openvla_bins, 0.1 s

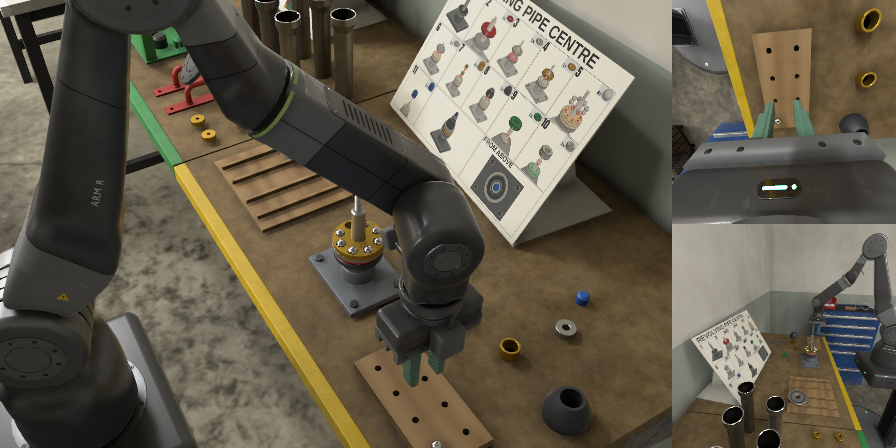R 104 171 856, 2 72 70, 87 -36 34, 26. Base. Camera 809, -2 -72 -69

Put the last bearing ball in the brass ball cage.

131 137 124 128 128 128 59 128 128 128
